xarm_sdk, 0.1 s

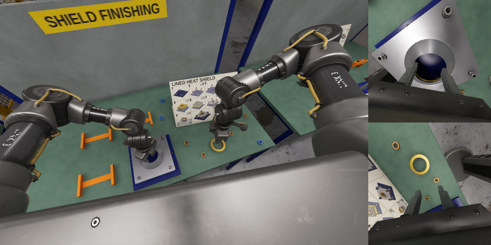R 365 -212 193, 0 0 -100, -98 18 0, 42. L 367 126 90, -1 0 -100, 82 -58 -1, 59. Base. Head -10 58. Camera 118 -12 773, 52 -9 -85, -17 -98 0
right.set_servo_cartesian([364.7, -212.0, 192.9, -179.9, 0.1, -100.1])
right.set_gripper_position(322)
left.set_servo_cartesian([366.7, 126.3, 90.3, -179.6, 0.2, 54.8])
left.set_gripper_position(458)
base.move(0.0, 0.0, 0.0)
head.move(-10.0, 58.0)

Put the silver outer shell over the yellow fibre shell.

right.set_servo_cartesian([364.9, -212.0, 192.9, -180.0, 0.1, -100.1])
left.set_servo_cartesian([366.8, 126.3, 89.2, -179.8, 0.1, 54.8])
left.set_gripper_position(381)
